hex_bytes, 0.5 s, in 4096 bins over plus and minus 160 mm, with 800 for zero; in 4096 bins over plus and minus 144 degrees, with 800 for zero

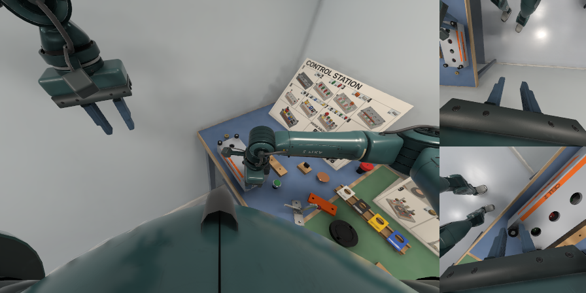R 98 501 264, -1 100 2, 7 -2 100, 27. L -216 235 256, 0 100 0, -94 0 -34, 33. Base. Head 0 50. Camera 1429, 0 77 64, 100 0 0

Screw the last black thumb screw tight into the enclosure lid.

80B80B8068027FD48FC24800800800800800800B20800800800800800
